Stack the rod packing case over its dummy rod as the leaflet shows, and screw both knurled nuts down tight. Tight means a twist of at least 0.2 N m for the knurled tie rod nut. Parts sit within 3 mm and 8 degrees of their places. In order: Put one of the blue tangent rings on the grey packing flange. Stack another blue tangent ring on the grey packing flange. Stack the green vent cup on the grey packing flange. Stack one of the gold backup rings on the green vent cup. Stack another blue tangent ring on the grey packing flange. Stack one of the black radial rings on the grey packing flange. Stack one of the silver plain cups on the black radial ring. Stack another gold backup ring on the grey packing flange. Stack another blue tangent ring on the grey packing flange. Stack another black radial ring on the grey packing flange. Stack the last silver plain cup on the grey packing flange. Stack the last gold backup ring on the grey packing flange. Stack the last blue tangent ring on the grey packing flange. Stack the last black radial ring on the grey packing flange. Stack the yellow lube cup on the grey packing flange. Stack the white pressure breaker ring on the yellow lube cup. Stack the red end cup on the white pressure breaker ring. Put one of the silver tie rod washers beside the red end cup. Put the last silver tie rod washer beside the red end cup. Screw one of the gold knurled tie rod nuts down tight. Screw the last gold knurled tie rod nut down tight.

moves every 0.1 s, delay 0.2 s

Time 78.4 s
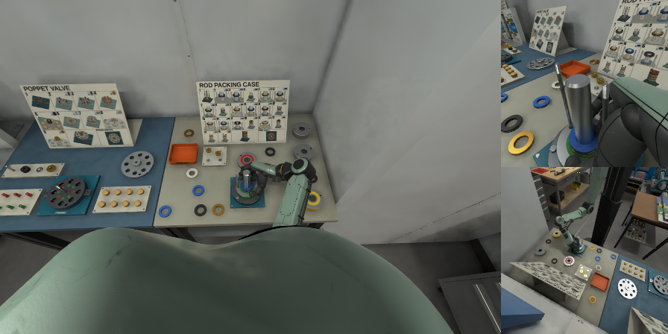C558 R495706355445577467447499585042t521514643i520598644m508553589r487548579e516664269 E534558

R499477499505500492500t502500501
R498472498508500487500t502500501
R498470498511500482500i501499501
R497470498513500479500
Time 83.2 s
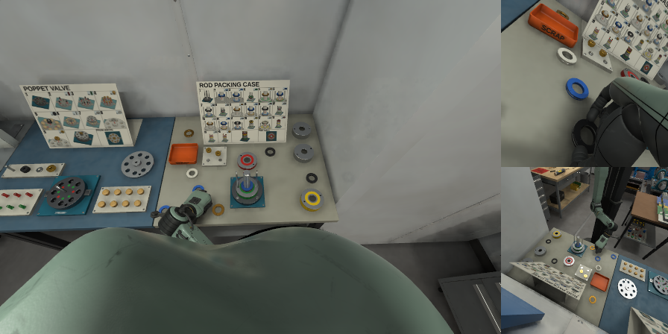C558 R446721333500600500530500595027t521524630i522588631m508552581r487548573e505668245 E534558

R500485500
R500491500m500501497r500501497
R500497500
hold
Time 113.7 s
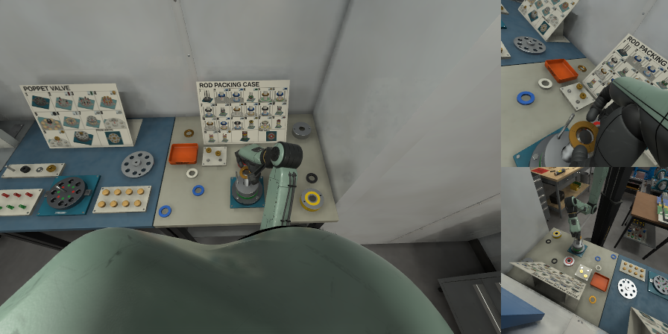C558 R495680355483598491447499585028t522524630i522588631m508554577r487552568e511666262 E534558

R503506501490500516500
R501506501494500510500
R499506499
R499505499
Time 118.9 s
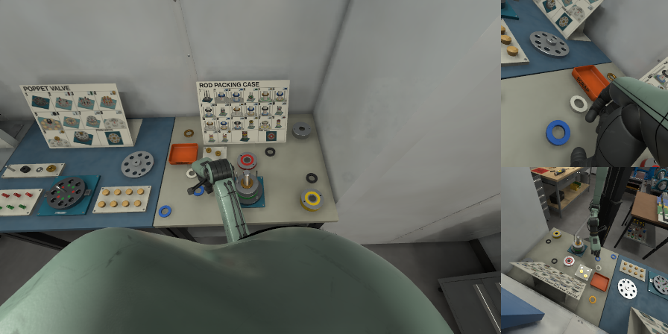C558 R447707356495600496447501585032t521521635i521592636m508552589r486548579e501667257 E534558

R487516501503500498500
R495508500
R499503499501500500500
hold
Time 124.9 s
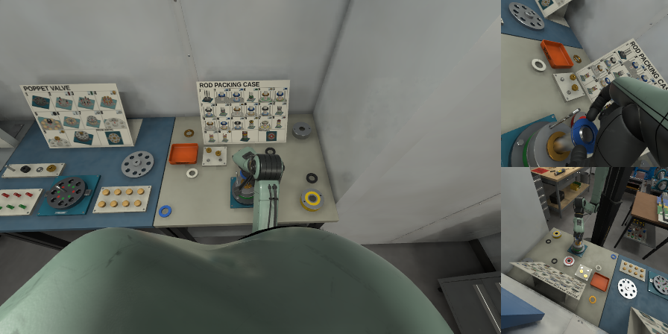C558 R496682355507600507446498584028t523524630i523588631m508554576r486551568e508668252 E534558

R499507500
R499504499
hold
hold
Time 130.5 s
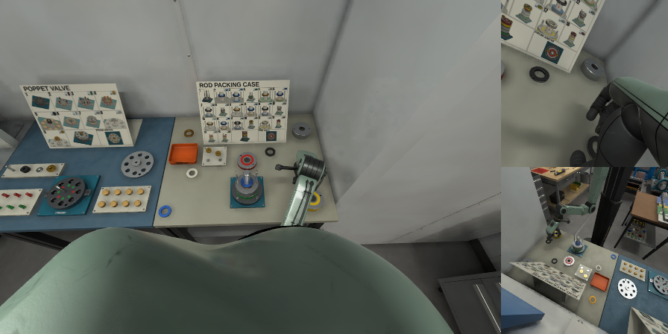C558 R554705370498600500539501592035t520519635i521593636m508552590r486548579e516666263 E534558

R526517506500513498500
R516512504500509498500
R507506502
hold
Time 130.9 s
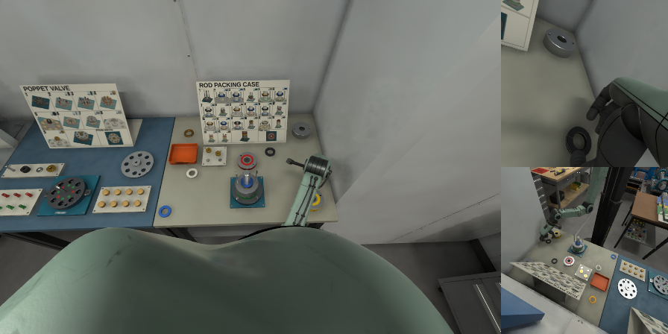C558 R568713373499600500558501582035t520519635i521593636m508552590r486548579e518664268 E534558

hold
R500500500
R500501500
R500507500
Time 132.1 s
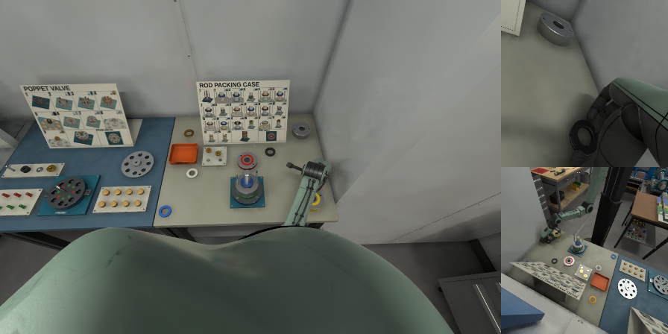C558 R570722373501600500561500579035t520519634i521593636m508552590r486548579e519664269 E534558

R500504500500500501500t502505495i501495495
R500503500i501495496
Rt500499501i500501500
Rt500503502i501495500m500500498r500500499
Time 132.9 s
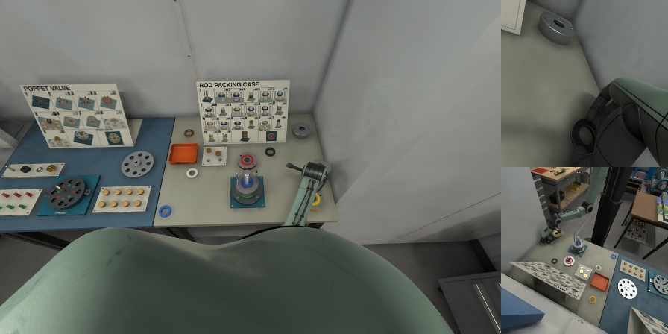C558 R570723373500600500561500579027t521524631i522588631m508552587r486548577e519664268 E534558

R500496500m500500496r500500497
R500491500m500500496r500501497
R500487500m500500496r500501497
R500485500
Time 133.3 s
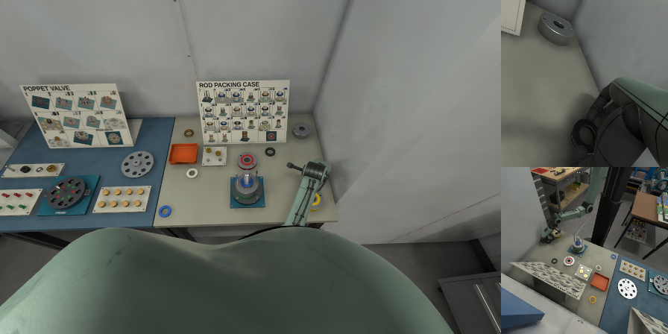C558 R570722373500600500561500579027t521524630i522588631m508552582r486549573e519664268 E534558

R500484500m500500497r500501497
R500487500
R500494500m500501498r500501498
hold
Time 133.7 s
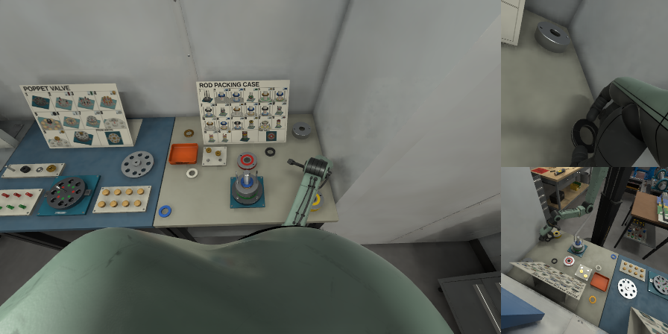C558 R570715373500600500561500579027t521524630i522588631m508553577r486550569e519664268 E534558

Rm500501499r500501499
hold
R498497500500499499500
R493493499499497499500
R483487496499492499500
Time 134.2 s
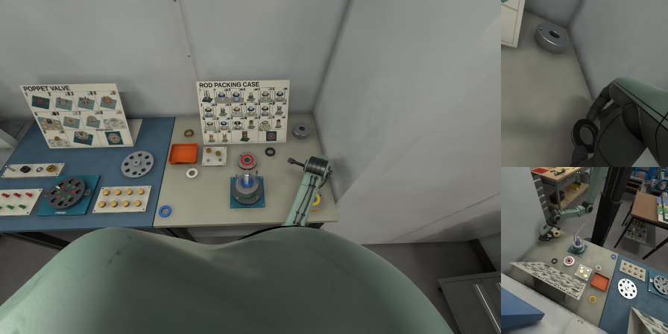C558 R569714373500600500560500580028t521524630i522588631m508554576r486551568e518664268 E534558

R474479493499488498500
R465473491498484496500
R457468490498480496500
R454466490498479496500
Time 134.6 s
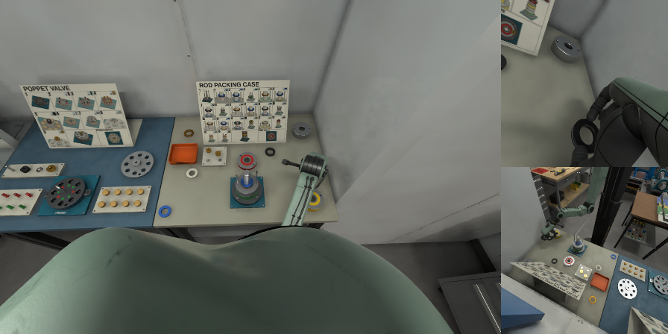C558 R561707371503600499549499587028t521524630i522588631m508554576r486551568e516665265 E534558

R455465490498479496500
R455465490498478496500
R454464490499478496500
R454464489499478496500
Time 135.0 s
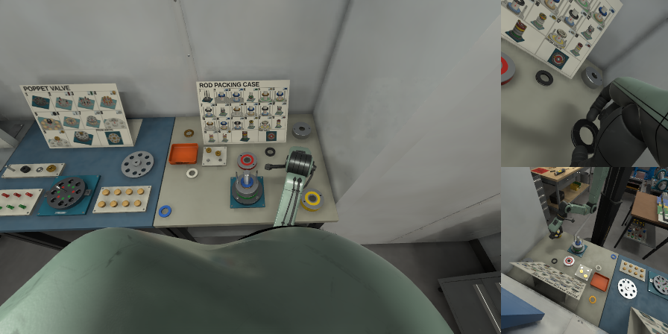C558 R539690366513599500515498599028t521524630i522588631m508554576r486551567e511667259 E534558

R454465488499478496500
R452469488500478496500
R451477487500478496500
R452488486500479496500
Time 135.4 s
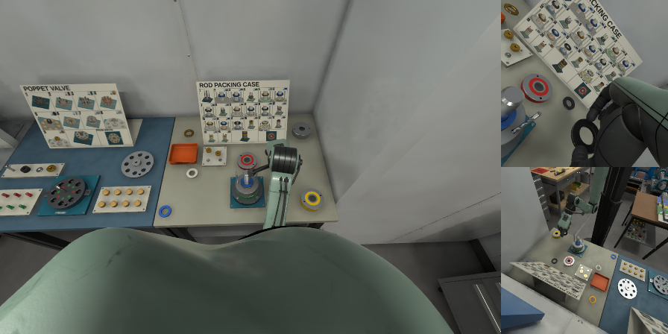C558 R519675361520598506482498598028t521524630i522588631m508554576r486551567e509667258 E534558

R454499487501480497500
R461509489501482497500
R470516491501486498500
R481516494501491500500
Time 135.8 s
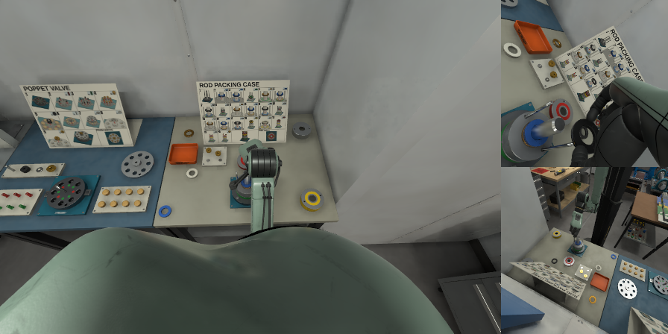C558 R500673356524596514454499589028t521524630i522588631m508554576r486551567e507667253 E534558

R491511497500495500500
R496506499
hold
R500500500500500501500
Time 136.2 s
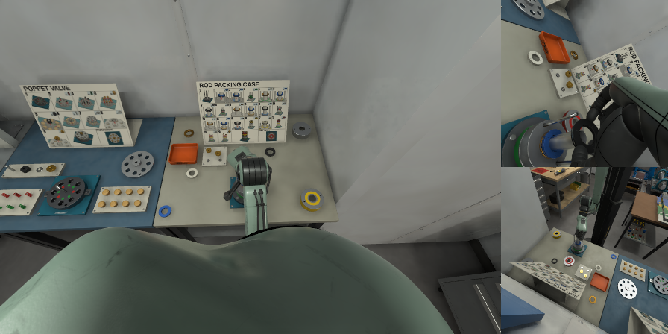C558 R494678354524596517446499584028t521524630i522588631m508554576r486551567e506668249 E534558

hold
hold
R501505500
R501509500500500501500
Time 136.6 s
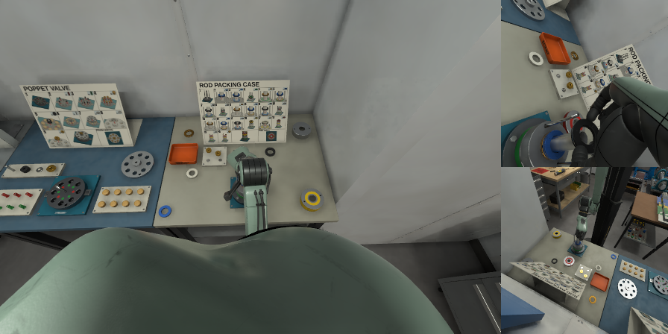C558 R494678354523596517446498584028t521524630i522588631m508554576r486551567e507668249 E534558

R503507502498500503500
R506503504497500505500
R506502504494500510500
R504503502491500514500
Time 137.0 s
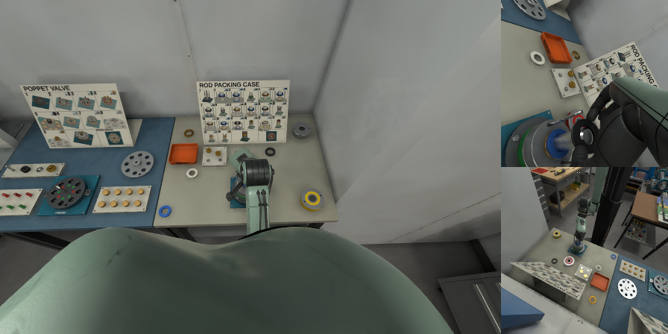C558 R495681355519597514446498584028t522524630i522588631m508554576r486551567e507668249 E534558

R504504502490500516500
R503505501490500516500
R501505500494501510500
R499506500
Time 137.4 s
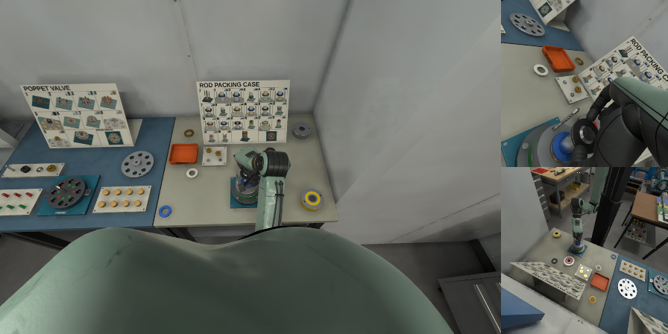C558 R495683355496600500446498584028t522524630i522588631m508554576r486551567e509667256 E534558

R499504499
hold
hold
R500502500498500503500
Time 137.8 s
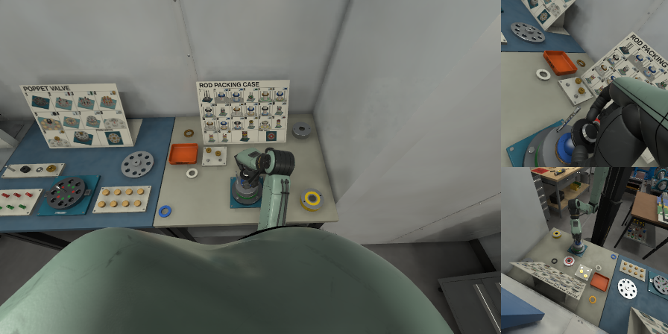C558 R495685354493600498447498585028t521524630i522588631m508554576r486551567e509667256 E534558

R501503501496500506500
R502506501493500510500
R502511501491500515500
R503516502489500518500
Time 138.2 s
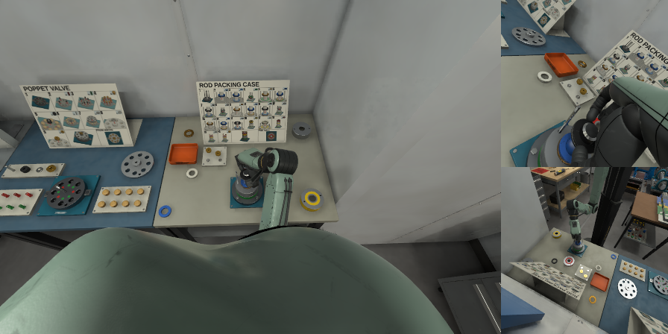C558 R495686355485599492447498585028t521524630i522588631m508554576r486551567e510667259 E534558

R503519502489500518500
R503521501489500517500
R502518502491500514500
R502513501494500509500
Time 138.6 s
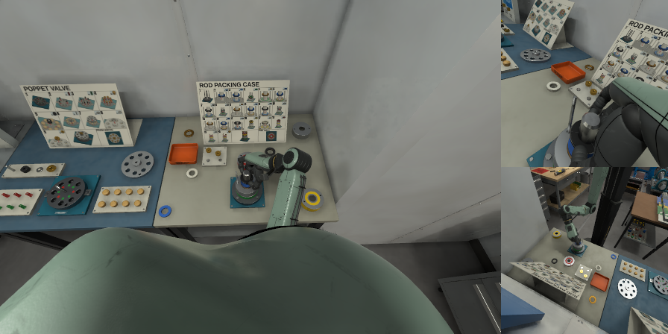C558 R495693354459588476447498585028t522524630i522588631m508554576r486551567e514665265 E534558

R501507501497501505500
R500503501499501502500
R500501500500500501500
hold
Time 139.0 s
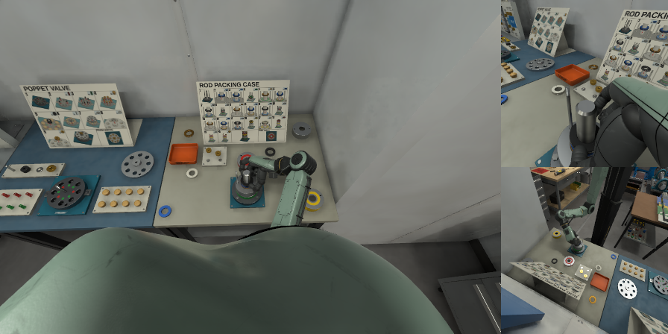C558 R495697355451582471448499585028t522524630i522588631m508554576r486551567e515665267 E534558

hold
Rt501512497i502489496
Rt500504499i500496499
Rt500499500i500501500
hold
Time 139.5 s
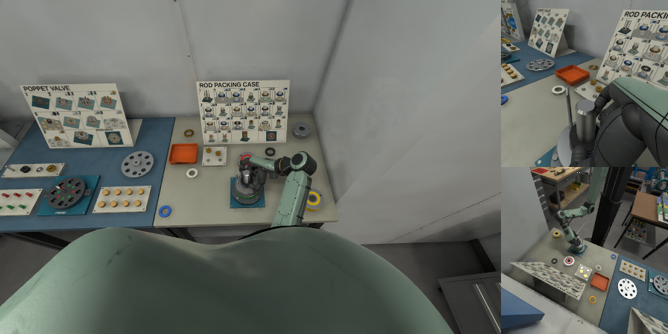C558 R495697355451582471447498585028t522524630i522588631m508554576r486551567e515665267 E534558

Rt500498500
Ri500502500
Rt498496505i499505504m500499506r500498505
Rt496494510i498507509m500499507r500497508
Rt496494512i498505511m500500507r500498509
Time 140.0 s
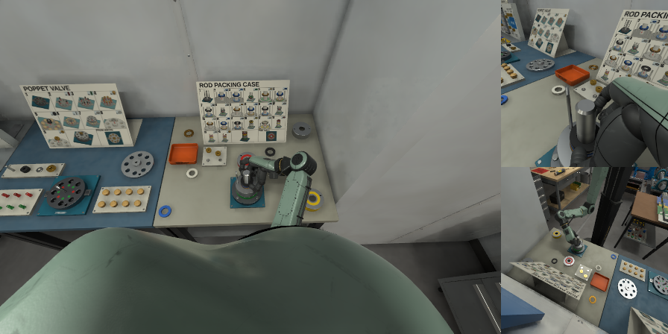C558 R495697355451582471447498585032t522521631i522590632m508553577r486551569e515665267 E534558

Rt498497507i499502507m500500507r500499507
Rt498499503i499502504m500500506
Rt500501500m500500505r500500502
Rt501500500r500500501
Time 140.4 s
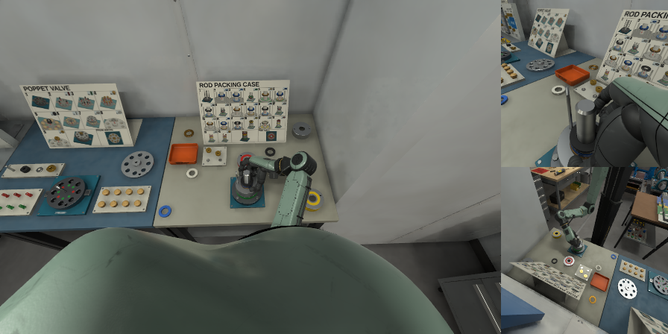C558 R495697354451582471447498585040t518515642i520596643m508553586r486548578e515665267 E534558

R500499500t502498500m500500501
R500498500500500499500t501498501
R500495500502500496500
R499491499504500493500
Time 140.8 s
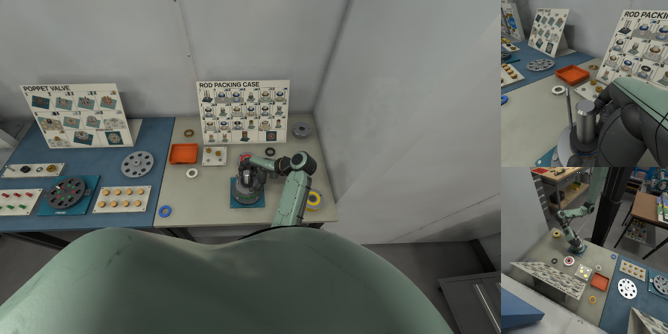C558 R495697354451582471447498585041t519515642i519598644m508553589r486548579e515665267 E534558

R498484498508500488500
R498479498511500482500
R498479497513500479500
R496479497513499479500
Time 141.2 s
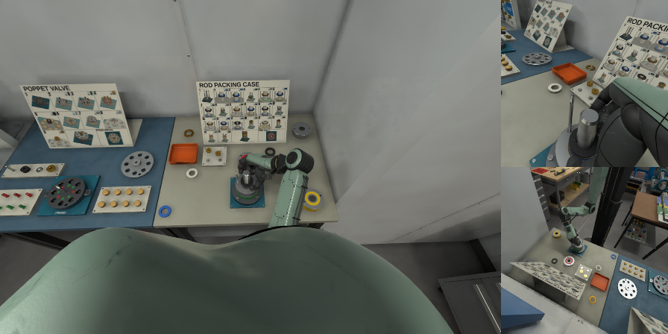C558 R495692354463591479447498585042t519514643i519598644m508553589r486548579e513666264 E534558

R495476497510499483500
R496474499507500488500
R498478500504500494500
R500485500
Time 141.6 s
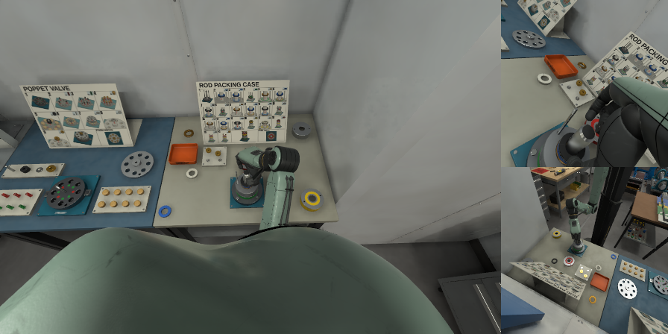C558 R495680355492600497447498585042t519514643i519598644m508553589r486548579e510667260 E534558

R501492500
hold
hold
hold
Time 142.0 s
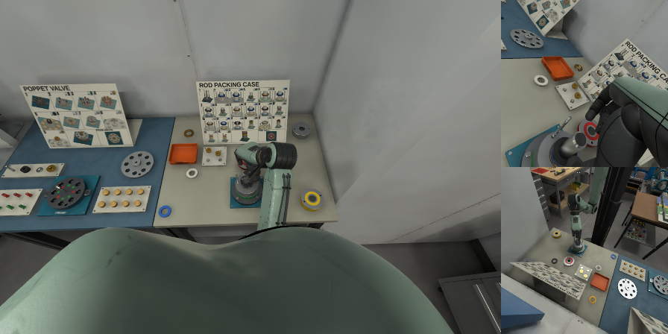C558 R495676354493600498447498585042t519514643i519598644m508553589r486548579e509666261 E534558

Rt500499500i501501501m500500501
Rt501494503i502508504m499501514r500499506
Rt504484505i504514506m498513538r499503531
Rt501480505i505519505m498547555r497534560
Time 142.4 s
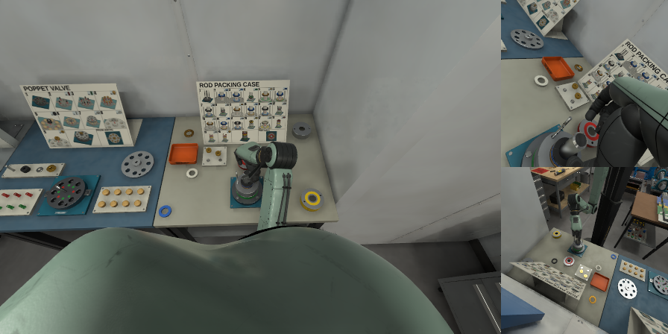C558 R495676354493600498447498585045t519512644i520601646m508552593r486548581e509666261 E534558

Rt500482502i506515502m498563544r497566557
Rt500489500m499551520r499566532
Rt499494499i503505499m500527502r500541506
Ri501504499m500514499r500518498
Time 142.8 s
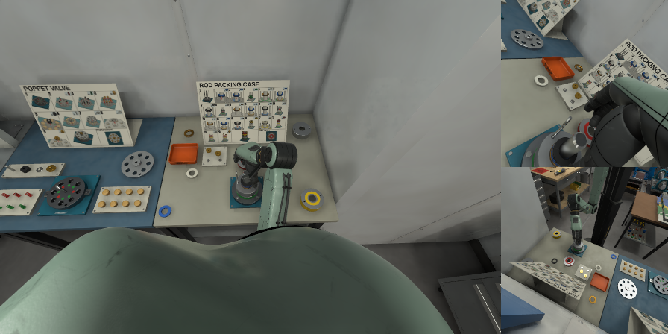C558 R495676354493600498447498585103t521491649i526621650m505605650r483594646e509666261 E534558

Rr500511498
Rr500507499
hold
hold
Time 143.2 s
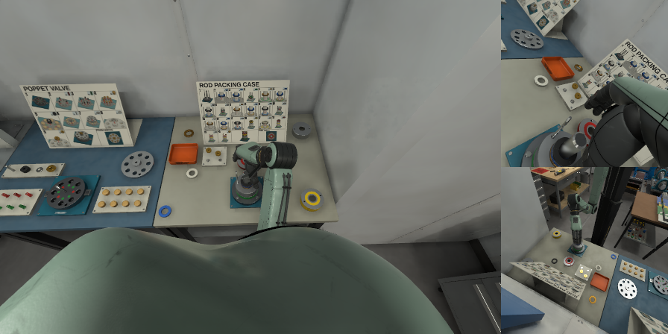C558 R495676354493600498447498585115t520487648i527625649m505625650r484624645e509666261 E534558

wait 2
R504499505500501500500t500503501i500497501m500498500r500497500
R509497511500503499500
R517494520500505499500
R524492529500507499500m500499500
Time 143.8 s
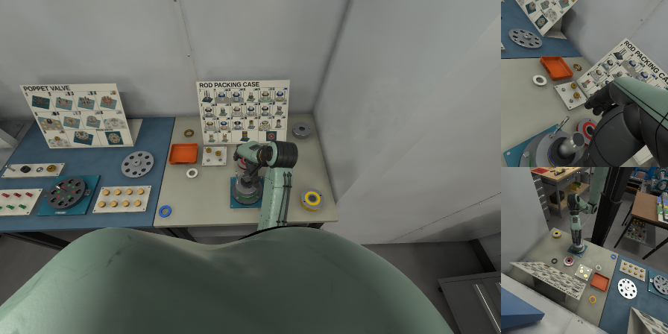C558 R497675357494600498448498586115t520489648i527623650m505624650r484624645e510666263 E534558

R529491537500509499500
R533490541501511499500
R534490543501511499500
R534491543501511499500
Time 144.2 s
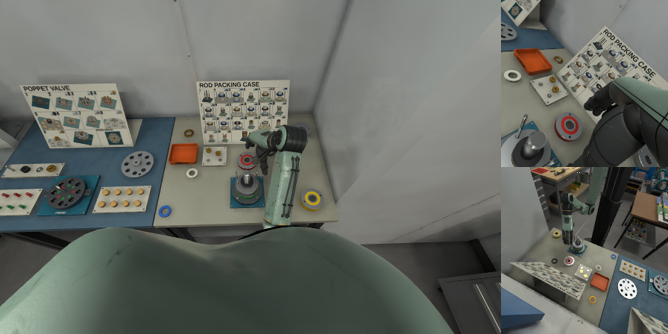C558 R509672372494600499460499592114t520490648i527623650m505623650r484623645e514662276 E534558

R534492544501511498500
R534492545501512498500
R534492546501512498500
R535492546501511498500
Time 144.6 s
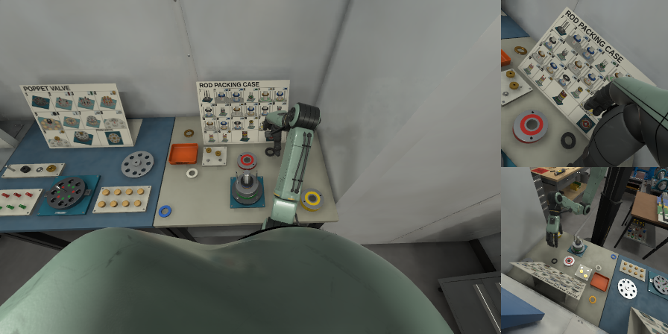C558 R522668389496600499474500597114t520490648i527623650m505623650r484623645e518657288 E534558

R536491546501511498500
R535491544501512499500
R535491544501512498500
R536491544501511498500
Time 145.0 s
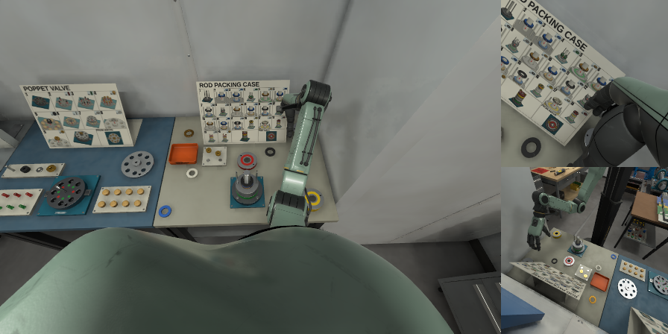C558 R538665410497600499491501600114t520490648i527623650m505623650r484623645e525646304 E534558

R533491542502510498500
R530492539502510498500
R526493534501509498500
R523493530501507498500
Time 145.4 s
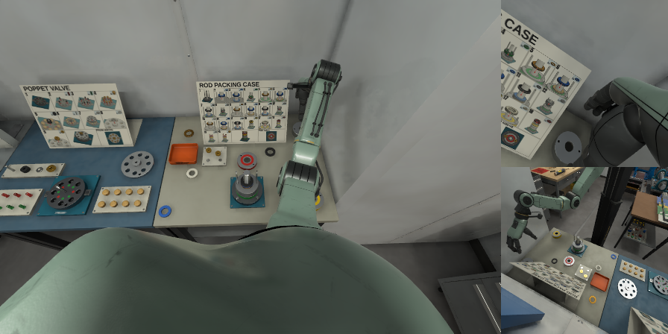C558 R553661428498600499507501600114t520490648i527623650m505623650r484623645e531631318 E534558

R520494526502506499500
R515495519502505499500
R510497511501504499500
R505499505
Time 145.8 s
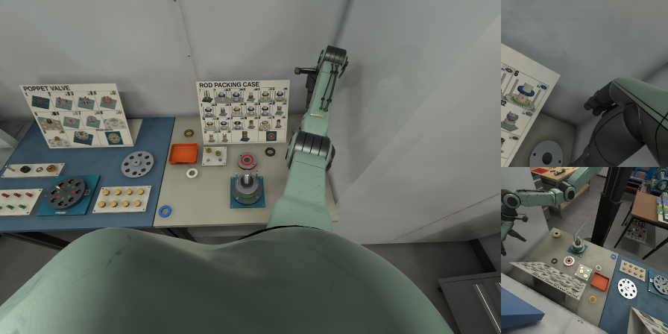C558 R564658442499600499519501598114t520490648i527623650m505623650r484623645e536610330 E534558

hold
hold
hold
R500501501
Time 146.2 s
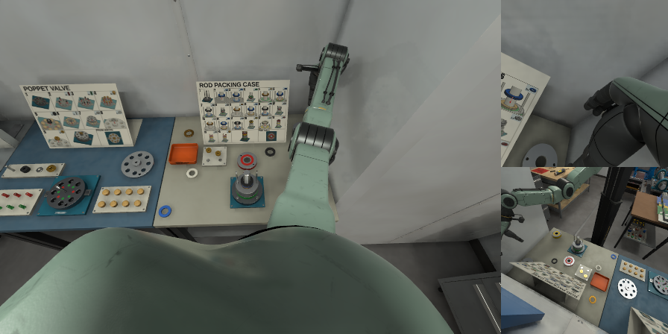C558 R565658443500600500520500598114t520490648i527623650m505623650r484623645e536608331 E534558

R500506500e499506500
R499511500e499513500
R499517500e499518500
R500520500e500520500
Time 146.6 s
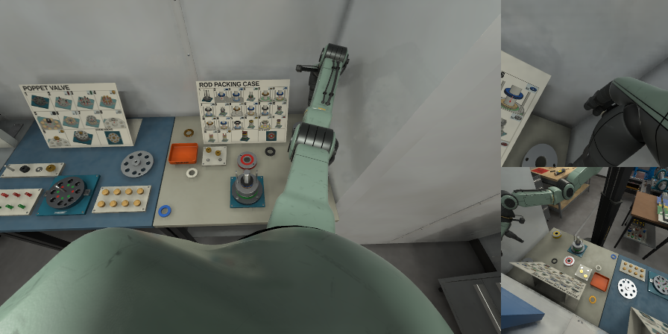C558 R565658443500600500520500598114t520490648i527623650m505623650r484623645e536608331 E534558

R501525500e500522499
R501525500e500522500
R500524500e500522500
R500523500e499522500
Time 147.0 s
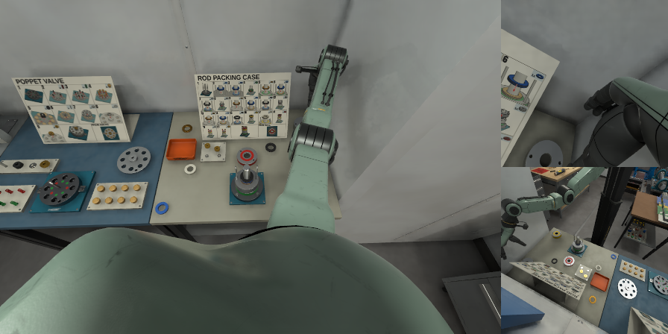C558 R565659443500600500520500598114t520490648i527623650m505623650r484623645e536609331 E534558

R500522500e499523500
R500521500e499523500
R500521500e499523500
R500523499e499523500
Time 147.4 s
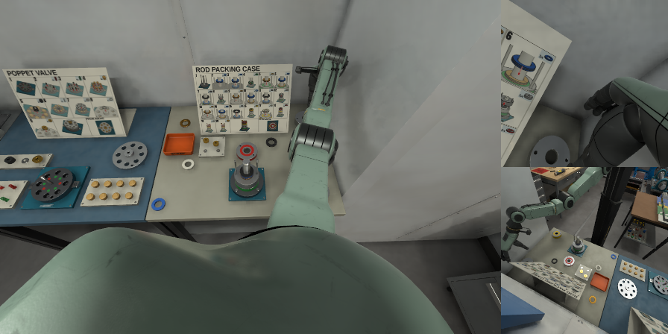C558 R565660443500600500520500598114t520490648i527623650m505623650r484623645e536609331 E534558

R500522500e500522500
R500521500e500522500
R500521500e500522500
R500522500e499523500
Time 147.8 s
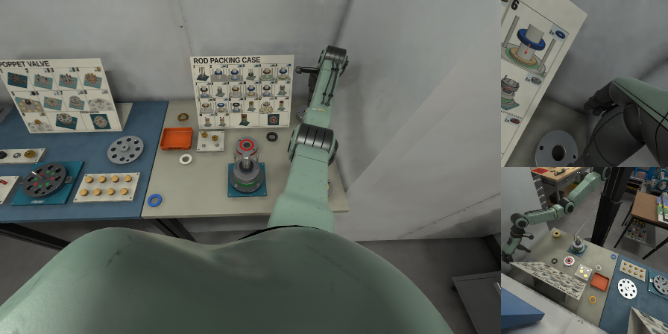C558 R565659443500600500520500598114t520490648i527623650m505623650r484623645e536608331 E534558

R500522500e500522500
R500522500e500522500
R500522500e500523500
R500519500e500522500
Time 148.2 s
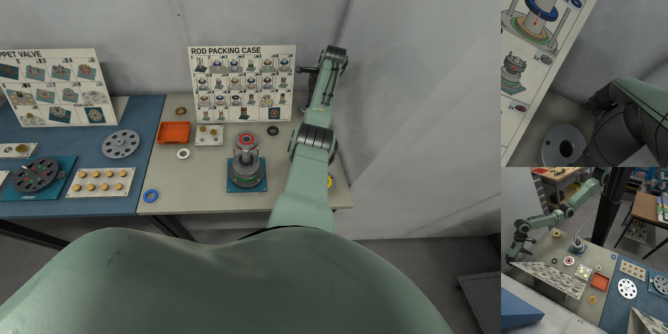C558 R565660443500600500520500598114t520490648i527623650m505623650r484623645e536608331 E534558

R500515500e500522500
R500510500e500514500
hold
R500500500
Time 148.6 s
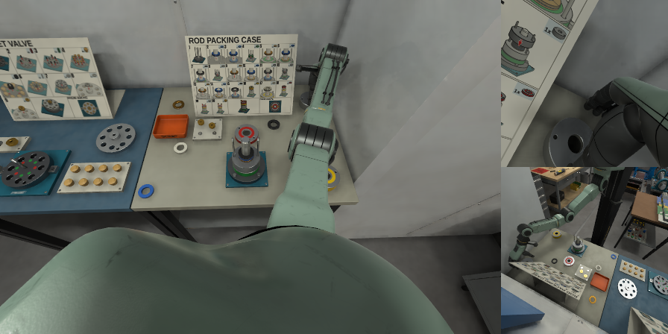C558 R565658443500600500520500598114t520490648i527623650m505623650r484623645e536608331 E534558

hold
hold
hold
R500504500
R500509499
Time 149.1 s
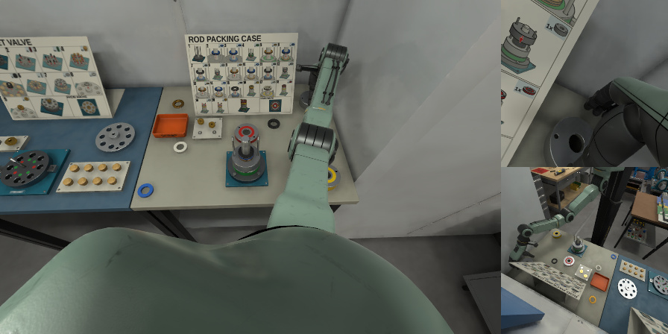C558 R565658443500600500520500598114t520490648i527623650m505623650r484623645e536608331 E534558

R501515499
R501518499
R501515499
R500511499
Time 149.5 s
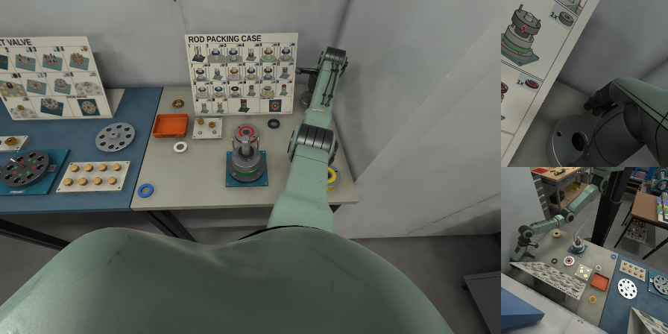C558 R565663443500600500520500598114t520490648i527623650m505623650r484623645e536609331 E534558

hold
hold
R500500500t499502500i500499500m500498500r500498500
Rt499505500i500495500m500494500r500494500
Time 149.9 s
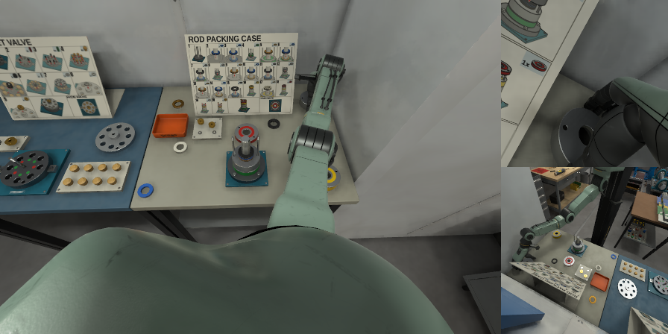C558 R565667443500600500520500598114t520490648i527623650m505623650r484623645e536610331 E534558

R500501500t500508500i500492500m500491500r500491500
Rt500509500i500491500m500489500r500490500
Rt500510500i500491500m500489500r500489500
Rt500511500i500490500m500489500r500489500
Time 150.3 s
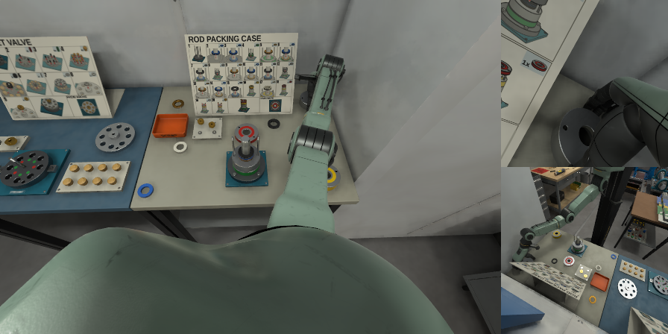C558 R565667443500600500520500598099t520497649i527615650m505616650r484616645e536610331 E534558

Rt500501500i500501500m500499500r500496500
Rt500513501i500496501m500497500
Rt501527500i499489501m500494500
Rt501536499i499482501m501490500
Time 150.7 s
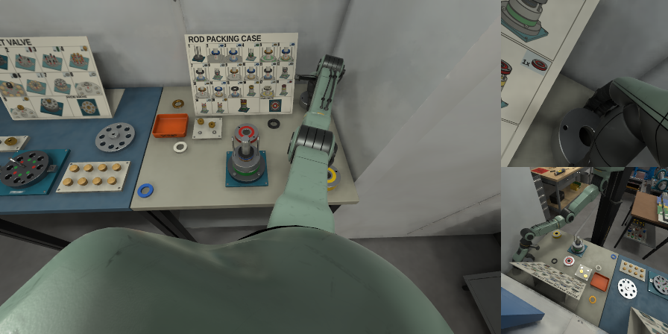C558 R565667443500600500520500598092t520500648i527611650m505610650r484606645e536610330 E534558

Rt501534498
Ri500481500m501488499r500499500
hold
hold
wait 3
